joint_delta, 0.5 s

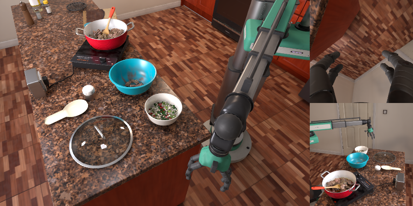R joints 15 161 210 0 -80 -102, 914 -237 107, 17 -5 -98, 6 100 -3, 101, tips 18 -59 147, 18 58 147, -18 58 147, -18 -58 147. Torso joints 919. Camera 1259 -321 813, -66 -19 -73, -28 96 0

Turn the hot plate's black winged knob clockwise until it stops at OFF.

R581431429497706537466t500514500i500477500m500477500r500523500
